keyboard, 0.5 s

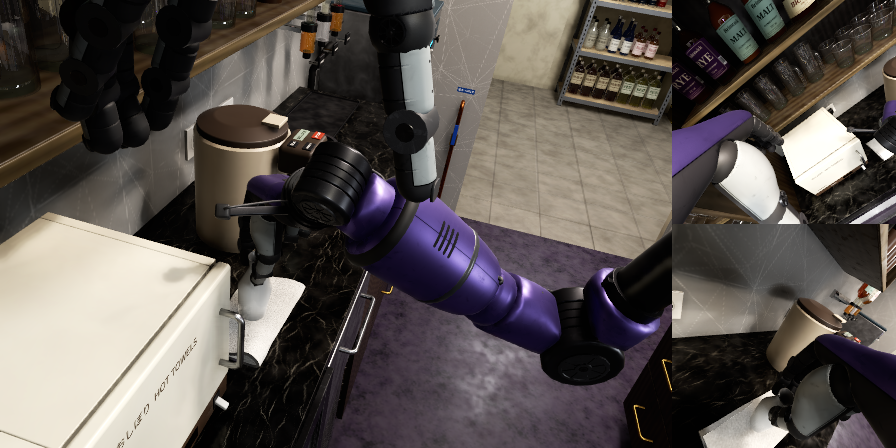R -68 619 801, -14 98 10, -25 -14 96, 22, tips 26 56 217, 41 102 219, 11 107 219, -17 75 98, -39 73 89. L -22 164 356, 0 100 0, 96 0 -28, 168, tips 26 18 216, 37 -182 218, 7 -183 219, -22 -184 213, -49 -181 180. Camera 1671, 7 54 84, 99 -12 0

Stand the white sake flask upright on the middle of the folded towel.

R> z42 thumb 0 -19 0 index 0 23 0 middle 0 19 0 ring 1 -4 13 little 1 -4 10
